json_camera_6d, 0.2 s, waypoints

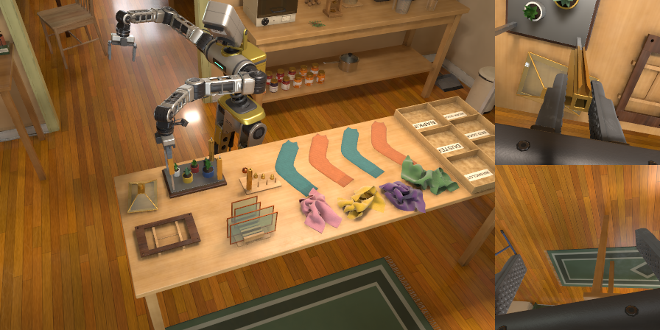R -662 -563 2189, -20 85 49, 90 -3 43, 110. L -333 -48 1763, -3 72 69, 34 66 -67, 22. Base. Camera 1449, 3 -72 -69
{"right": {"position": [-0.662, -0.563, 2.189], "rotation": [-0.377, -0.530, 0.760, 0.905, -0.035, 0.425], "gripper": 0.110}, "left": {"position": [-0.333, -0.048, 1.763], "rotation": [0.939, -0.218, 0.267, 0.344, 0.658, -0.670], "gripper": 0.022}, "base": [0.000, 0.000, 0.000]}

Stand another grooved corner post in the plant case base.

{"right": {"position": [-0.662, -0.564, 2.190], "rotation": [-0.379, -0.529, 0.759, 0.904, -0.034, 0.427], "gripper": 0.110}, "left": {"position": [-0.336, -0.003, 1.807], "rotation": [0.939, -0.222, 0.263, 0.343, 0.661, -0.667], "gripper": 0.000}, "base": [0.000, 0.000, 0.000]}
